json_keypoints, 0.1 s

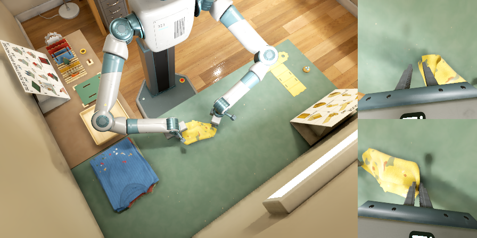R 525 -170 26, 0 18 -98, -2 -98 -18, 12. L 560 63 40, 0 0 -100, 63 -77 0, 35. Base. Camera 897 -388 1452, -31 18 -94, 48 88 1
{"right": {"points": [525.1, -191.1, 144.4, 525.6, -154.0, 29.1, 524.8, -185.8, 23.4]}, "left": {"points": [560.0, 63.1, 159.9, 577.3, 42.2, 39.8, 542.6, 84.3, 39.9]}, "base": [0.0, 0.0, 0.000]}

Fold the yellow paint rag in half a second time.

{"right": {"points": [525.2, -191.2, 144.3, 525.6, -156.9, 28.5, 524.9, -183.2, 23.8]}, "left": {"points": [559.9, 61.1, 154.0, 577.1, 40.2, 33.9, 542.5, 82.4, 34.0]}}
